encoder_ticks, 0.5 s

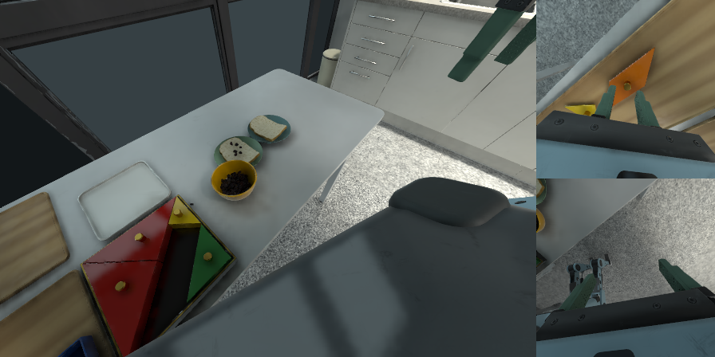R joints 57 118 5 114 127 -105 24, 323 -446 332, 0 0 -100, 0 -100 0, 110. L joints 121 49 -87 34 -92 89 -47, 608 596 66, 0 0 -100, -52 -85 0, 34. Torso joints 303. Base. Camera 211 -33 443, 52 -26 -81, -45 -89 0
2694,3391,2109,3342,3494,858,2323,110,3428,2610,1060,2433,1003,3066,1512,34,303,0,0,2048

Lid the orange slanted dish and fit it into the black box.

2694,3391,2109,3342,3494,858,2323,110,3413,2612,1062,2437,1006,3052,1515,34,303,0,0,2048
